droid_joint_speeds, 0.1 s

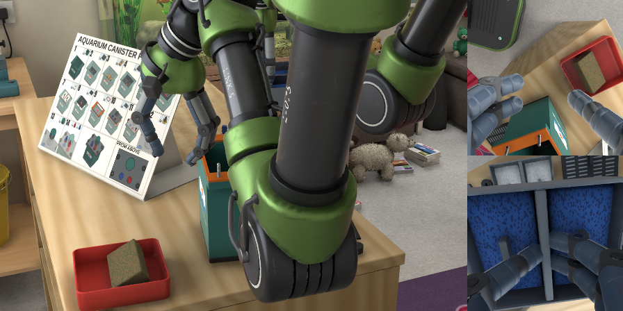R joints 18 18 108 -23 -93 -152, 546 -421 268, -3 -1 -100, -58 81 1, 2, tips 0 -9 144, 12 10 146, -12 9 147. L joints -40 9 125 -32 -104 -144, 432 -1 290, 0 0 -100, 98 21 0, 40, tips 0 30 146, 12 -28 146, -12 -28 147. Torso joints 767. Base. Camera -134 695 672, 51 -76 -40, -83 -55 -2

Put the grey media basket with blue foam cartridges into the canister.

[-0.50, -0.27, 0.42, -0.28, -0.22, 0.14, 1.00, 0.000, 0.000, 0.000, 0.000, 0.000, 0.000, 0.000, 0.000, 0.000, 0.00, 0.00, 0.00, 0.00, 0.00, 0.00, 0.68, 0.000, 0.000, 0.000, 0.000, 0.000, 0.000, 0.000, 0.000, 0.000, 0.000, 0.000, 0.000, 0.00]
